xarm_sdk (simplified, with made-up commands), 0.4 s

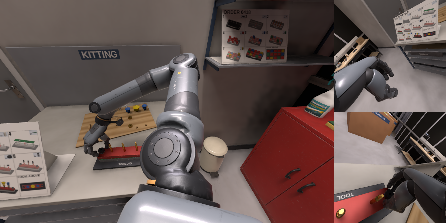R 453 -359 929, 0 -1 -100, 52 85 -1, 32, tips 17 23 124, 26 71 124, 6 71 125, -13 40 66. L 450 301 1129, 0 0 -100, -96 29 0, 32, tips 17 -22 124, 26 -71 124, 6 -71 124, -13 -40 67. Base. Head -77 36. Camera 69 -85 1414, 18 -78 -59, -98 -22 0
right.set_servo_cartesian([453.2, -358.8, 929.2, -179.7, 0.2, 148.5])
right.set_gripper_position(281)
right.move_thumb(16.9, 22.7, 123.6)
right.move_index(25.7, 71.0, 124.4)
right.move_middle(5.6, 71.0, 124.5)
right.move_ring(-13.1, 40.3, 66.3)
left.set_servo_cartesian([449.6, 300.8, 1128.6, -179.8, -0.2, -106.9])
left.set_gripper_position(285)
left.move_thumb(16.6, -22.2, 123.6)
left.move_index(25.7, -70.8, 124.3)
left.move_middle(5.6, -71.2, 124.1)
left.move_ring(-13.1, -40.0, 66.7)
base.move(0.0, 0.0, 0.0)
head.move(-77.3, 36.5)

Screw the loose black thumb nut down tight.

right.set_servo_cartesian([453.6, -359.4, 930.5, -180.0, -0.3, 196.1])
right.set_gripper_position(283)
right.move_thumb(16.3, 22.2, 123.6)
right.move_index(25.3, 71.1, 124.3)
right.move_middle(5.6, 71.1, 124.6)
right.move_ring(-13.2, 40.2, 66.4)
left.set_servo_cartesian([450.0, 300.8, 1128.4, -179.8, -0.2, -106.9])
left.set_gripper_position(284)
left.move_thumb(16.8, -22.0, 123.6)
left.move_index(26.0, -70.7, 124.3)
left.move_middle(5.6, -71.0, 124.1)
left.move_ring(-13.2, -40.1, 65.9)
